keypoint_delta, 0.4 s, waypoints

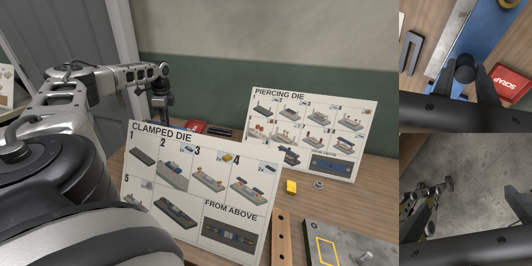R 493 154 -287, 0 100 0, 62 0 -79, 110. L -143 378 615, 0 100 0, 10 0 100, 29. Base. Head 52 36. Camera 524, 0 58 81, 100 0 0

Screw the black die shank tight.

R500500500 L501499499512500463488500538 B500500500 E500500
